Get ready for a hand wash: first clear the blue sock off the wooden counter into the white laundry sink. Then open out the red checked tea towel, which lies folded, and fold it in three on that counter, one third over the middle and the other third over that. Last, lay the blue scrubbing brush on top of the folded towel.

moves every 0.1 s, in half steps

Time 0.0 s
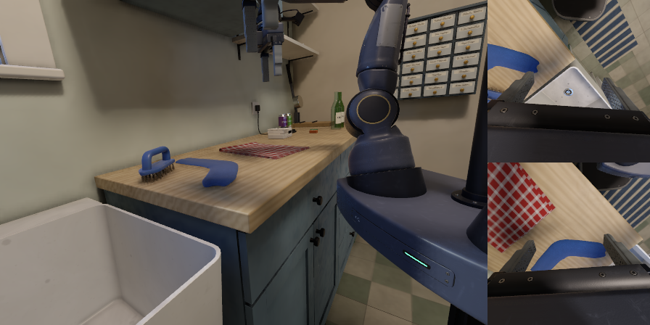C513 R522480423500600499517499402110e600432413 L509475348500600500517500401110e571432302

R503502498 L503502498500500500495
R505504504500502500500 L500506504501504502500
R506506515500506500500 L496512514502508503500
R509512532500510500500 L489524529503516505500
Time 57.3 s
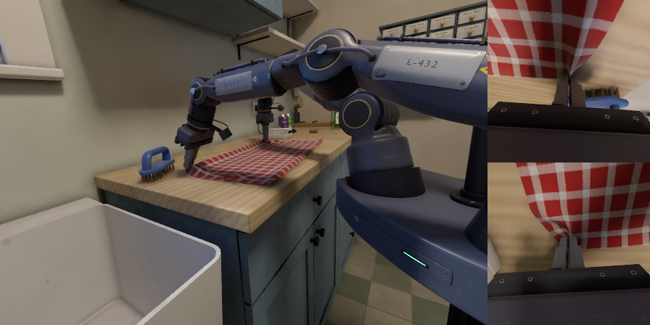C513 R526539533495600502450500414003e544468456 L455539414460589524451502413003e540487352

R538460481511500519500 L551462476494502497500
R553448475514498524500 L561452470
R565440468517498527500 L567444465502500508500
R569436464518500529500 L571440458506500515500
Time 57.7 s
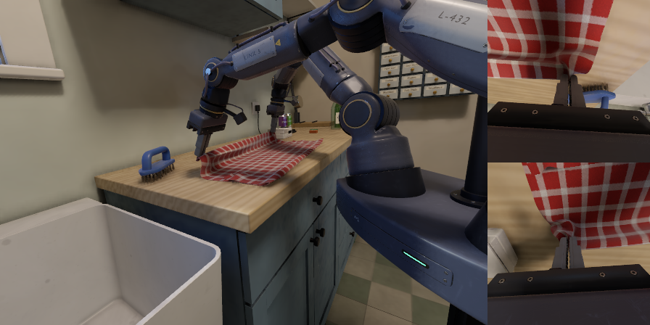C513 R536529528478597512450500413003e553452447 L467529408459588524450501413002e553467351

R573434459518500531500 L576438455509500520500
R578436459519500533500 L577440452510500522500
R579452458519500533500 L574456452510500522500
R577476457518500531500 L572478453512500521500
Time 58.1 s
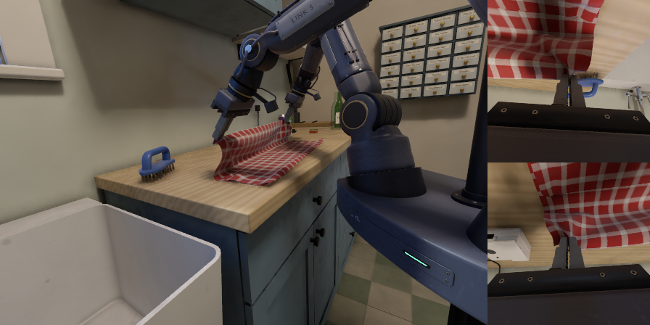C513 R551518519457587524451500413003e568438434 L482517399446578532449500414003e574446343

R577506457518500531500 L570510456512498521500
R578532456518500531500 L570536456512498521500
R576552460516502528500 L567554460508500518500
R572562462514502524500 L564562462509500516500
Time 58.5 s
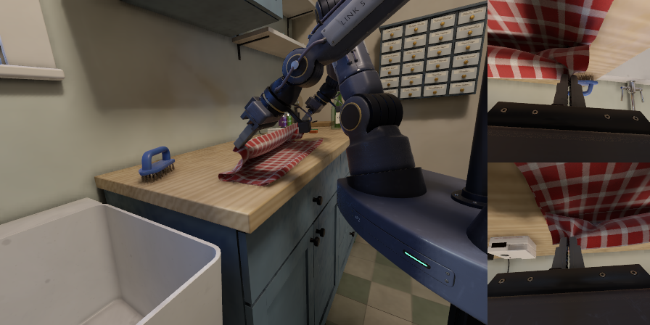C513 R566524511440573534450499413003e572437432 L496524391436567538450500414003e587439337

R563558465513500518500 L554560465507500512500
R556554469510500513500 L549556468505500509500
R545546475505500509500 L538546474
R535538480 L532540480501498502500
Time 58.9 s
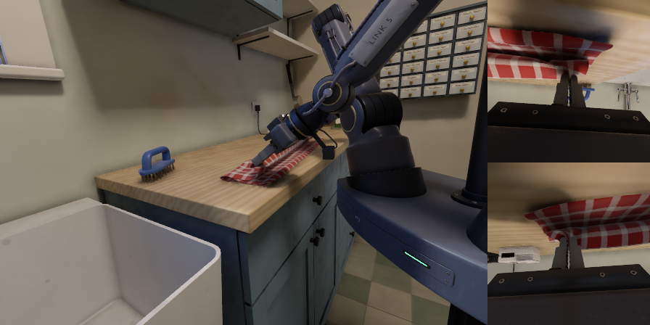C513 R577535505434566537451500413003e573443443 L506534385432562540449500414003e589439337

R524526486 L520528487
R516518491 L512520489
R509510495 L505512493
hold
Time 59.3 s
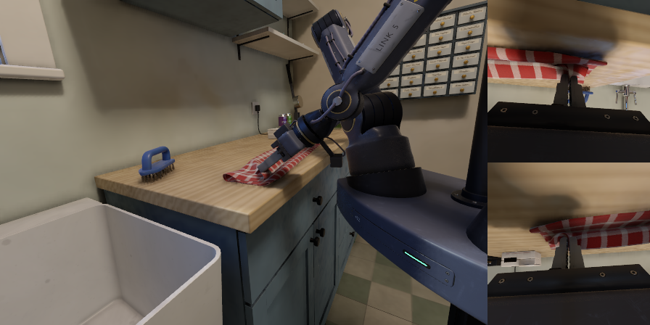C513 R579538503434566537451500413003e573446446 L508538384432561540450500413003e590440339

R502502499
hold
R502502499500502500540 L498502497498500501540
R502502499500502500540 L498502497498500501540
R502502499500502500540 L501504497498500501540
R503500498500500500540 L501502497500500500540
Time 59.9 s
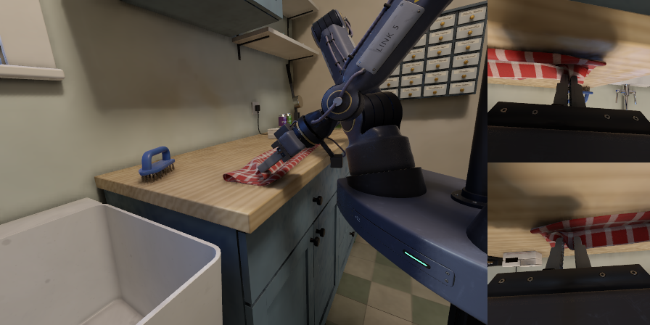C513 R579538503435566538450500413023e573446446 L508538384431561539450499413002e590440339

R503502496498500501527 L503502498500502500540
R503502496498502501500 L503502496498502501540
R503502496 L503502496497502499540
R503496496498502497500 L503496498495500496540
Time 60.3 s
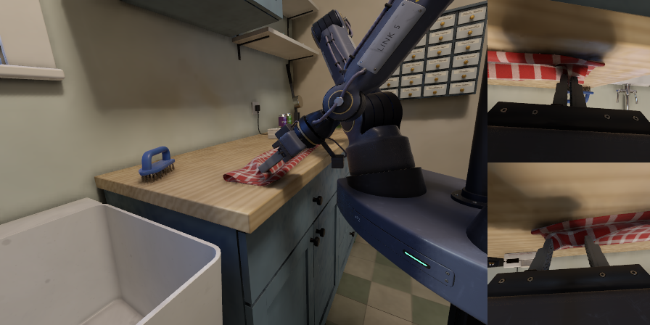C513 R580538503435566537449499414050e574446446 L509538383432562539449498414011e590440339

R503488496495500491500 L503488498494500490539
R498478497490498483500 L502482499489498481500
R494472497484498472500 L498474501485498469500
R482470501478498462500 L494470510478498457500
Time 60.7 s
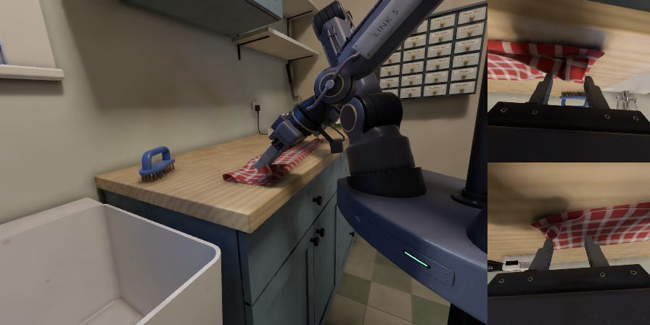C513 R580534503443575532450498414050e572441439 L509534384440573534449499414050e593438335

R472470504475498452500 L484470516472498447500
R460476511473498448500 L475478525470498446500
R449484515472500447500 L468486532469500444500
R447492516474500450500 L468494534472500449500
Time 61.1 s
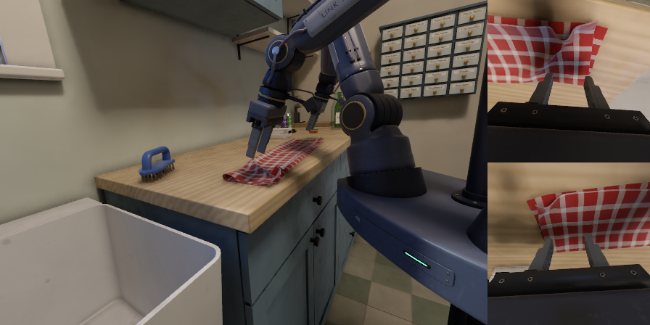C513 R571529505472595515451499413050e571436429 L505529389472595516450500413050e581442340

R452496513477500455500 L468498529476500456500
R461498508480502465500 L475498525480500465500
R473500506486502476500 L482500517485500474500
R488500502492500486500 L493500508494500485500
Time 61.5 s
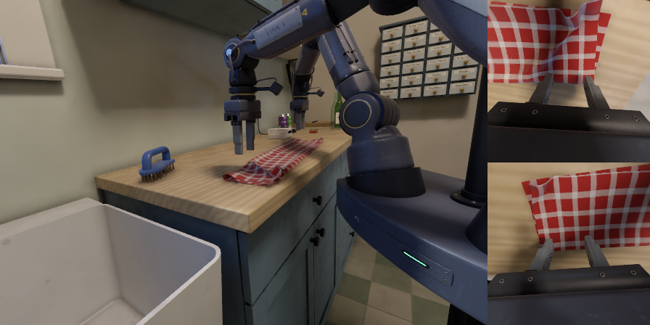C513 R563528507496600502450500413050e565439434 L499528394495600502450499413050e562456348

L501502502499500494500
hold
hold
hold
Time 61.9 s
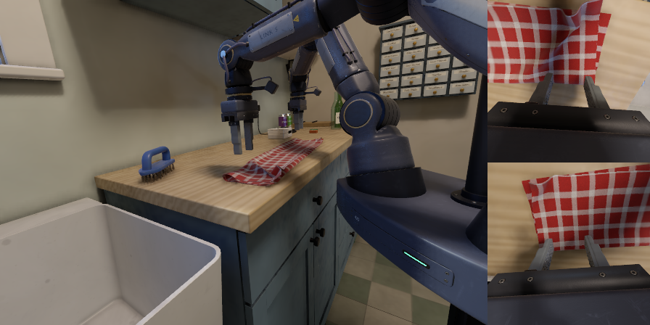C513 R562528508500600500450500413050e564440435 L498528395500600500450500413050e560458348

hold
hold
R505500497
hold
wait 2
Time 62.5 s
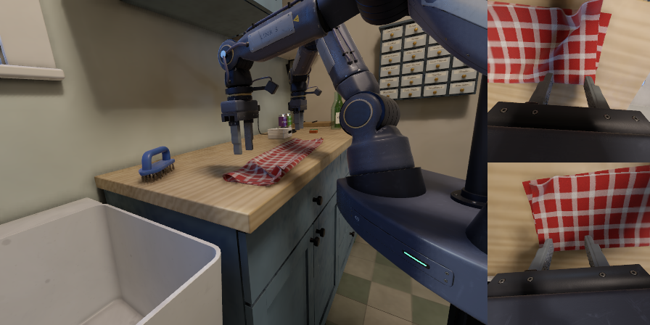C513 R562528507500600500450500413050e564440435 L498528395500600500450500413050e560458348

R502502499 L513506502
L527512508
L549520518
L564526524e545492518
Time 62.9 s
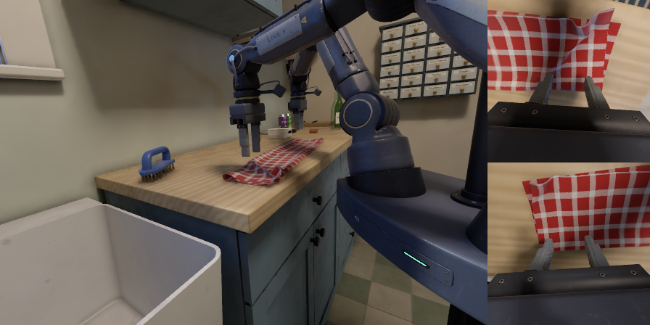C513 R562528508500600500450500413050e564440435 L505531398500600500450500413050e564457349

L572534526
L570540523
L554544511
L537542496
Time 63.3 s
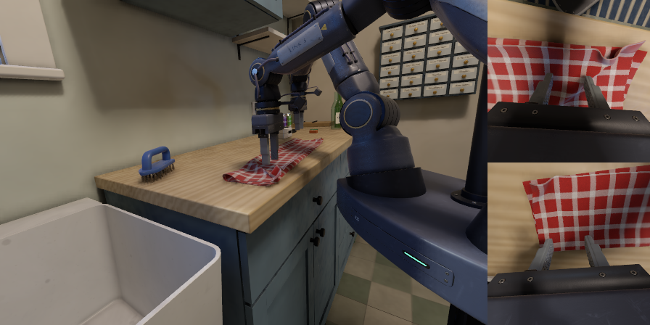C513 R562528508500600500450500413050e564440435 L516538402500600500450500413050e573455352

L515536482
L497524470
L485512460
L479504454
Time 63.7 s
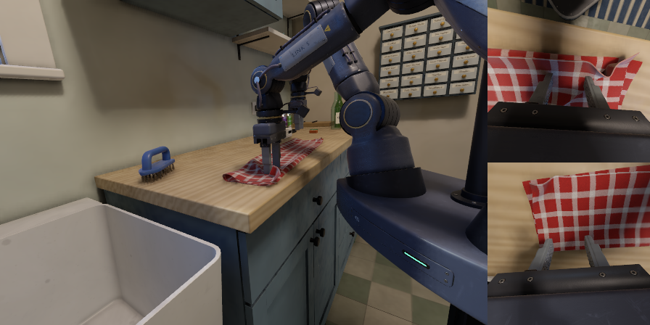C513 R562528508500600500450500413050e564440435 L516543395500600500450500413050e573454351

L475500452
L475502452
L474500453
L476500454
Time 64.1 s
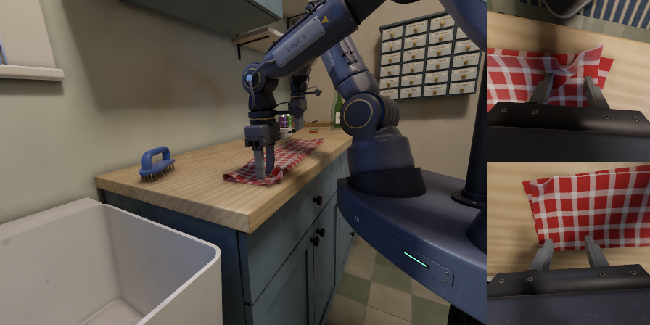C513 R562528508500600500450500413050e564440435 L511543386500600500450500413050e570451347

L476494454
L478488453e493488483
L481472453
L487458457
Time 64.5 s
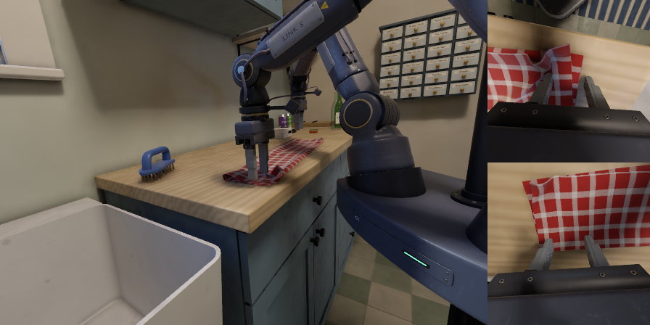C513 R562528508500600500450500413050e564440435 L506539377500600500450500413050e568449342

L498444460
L508438466
L513448474
L511466482
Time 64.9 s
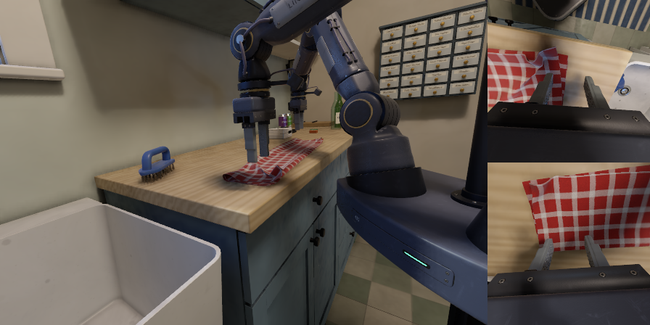C513 R562528507500600500450500413050e564440435 L507527371500600500450500413050e571442335

L507484492
L503496496
hold
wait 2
L507508512500500500513
